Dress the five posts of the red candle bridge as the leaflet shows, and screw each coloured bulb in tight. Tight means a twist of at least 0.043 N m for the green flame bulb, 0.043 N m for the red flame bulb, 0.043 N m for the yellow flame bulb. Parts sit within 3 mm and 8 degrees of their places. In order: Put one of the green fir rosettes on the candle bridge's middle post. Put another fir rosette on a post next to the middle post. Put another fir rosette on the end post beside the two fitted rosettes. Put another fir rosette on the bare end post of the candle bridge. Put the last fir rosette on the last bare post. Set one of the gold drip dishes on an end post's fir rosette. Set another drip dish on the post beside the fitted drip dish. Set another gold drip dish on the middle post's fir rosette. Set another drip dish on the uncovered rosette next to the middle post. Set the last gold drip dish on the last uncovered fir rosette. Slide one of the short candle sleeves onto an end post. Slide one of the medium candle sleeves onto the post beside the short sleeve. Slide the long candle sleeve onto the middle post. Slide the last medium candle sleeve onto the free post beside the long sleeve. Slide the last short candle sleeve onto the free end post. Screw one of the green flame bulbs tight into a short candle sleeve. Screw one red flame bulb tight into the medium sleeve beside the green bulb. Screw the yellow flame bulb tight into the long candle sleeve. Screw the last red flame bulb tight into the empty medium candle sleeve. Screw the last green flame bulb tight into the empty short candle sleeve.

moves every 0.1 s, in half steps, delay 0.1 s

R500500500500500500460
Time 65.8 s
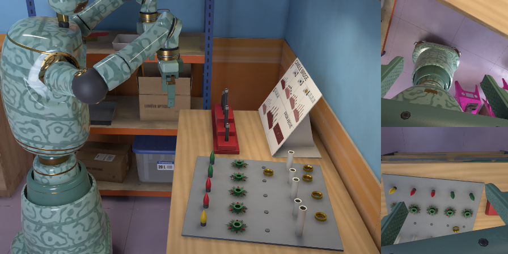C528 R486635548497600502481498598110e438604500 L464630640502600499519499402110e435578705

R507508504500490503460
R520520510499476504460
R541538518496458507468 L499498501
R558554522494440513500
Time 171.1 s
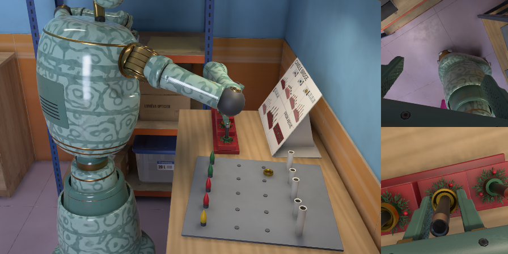C528 R542695625528596497498498400035e536638554 L427672723502600500572499431110e356614737

hold
R499498499500500500515
R499498499500500500510
hold
R500500500
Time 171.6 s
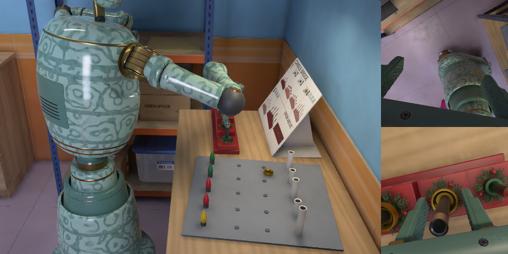C528 R542695625528596497498498400045e536638554 L427672723502600500572499431110e356614737

hold
hold
hold
R499478499 L499516499
R496454499 L500536500
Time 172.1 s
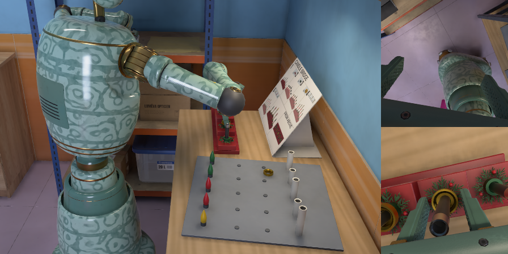C528 R542694625528596497498498400045e536637554 L427673722502600500572499431110e356615737

R494428500 L499554501
R497408497500500500508 L500564500
R506400484500500497500 L499562499
R518406468 L499554499
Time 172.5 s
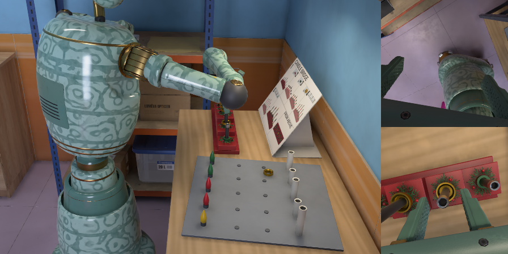C528 R542676624529596498498498400053e537629553 L427686723502600500572499431110e357621738

R538436443500502494500 L499538499
R555470423500502492500 L500524497
R563500412499502489500 L500512497
R562518410499500489500
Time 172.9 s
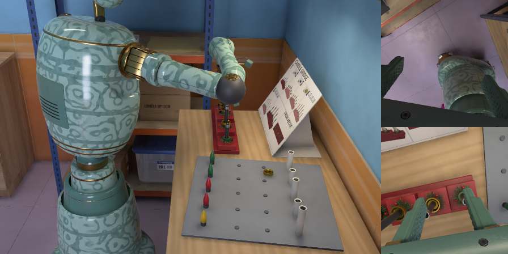C528 R552668609534594497497498400053e531621538 L427692722502600500572499431110e357623737

R558528412499500489500
R555534412499500489500 L500498500
R550538411499500489500
R548542411501502490500e448462450
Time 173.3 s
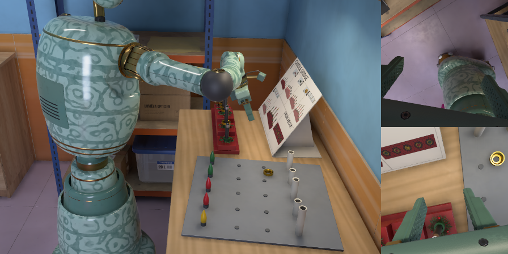C528 R564675590541591497497498400053e520610523 L427692723502600500572499431110e357624737

R543544410501502490500
R539548411501500490500
R536552414499500489500
R533554422501502490500
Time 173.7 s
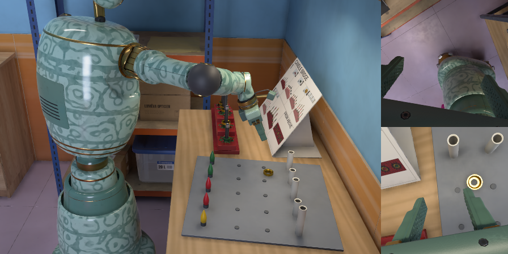C528 R573685572548588497497498400053e511604517 L427692722502600500572499431110e357624738

R526552435501502493500
R519548449500500494500
R510540468
R505530483
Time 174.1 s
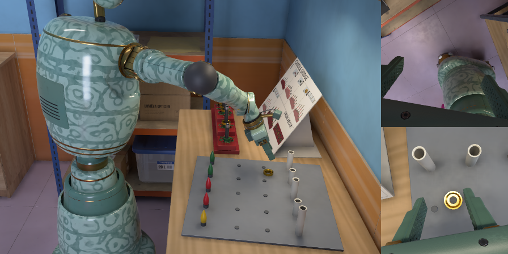C528 R577695561552586497496498400053e510604516 L427692722502600500572499431110e357624738

R501516493
hold
hold
R500498500
L500498500
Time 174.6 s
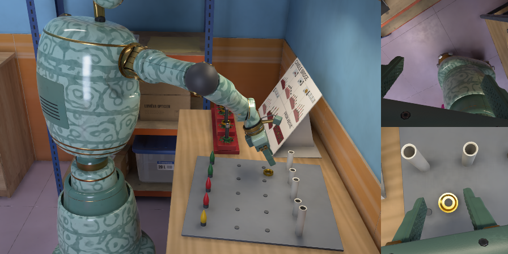C528 R577697560552586497496498400053e511605517 L427692723502600500572499431110e357624738

R500488500501502499500e503484503 L500490500e499492499
R499474499e507460507 L500474500501500499500e497482495
R499460499e509440511 L499460499e495468490
R499450499e508434510 L499450499e495460490
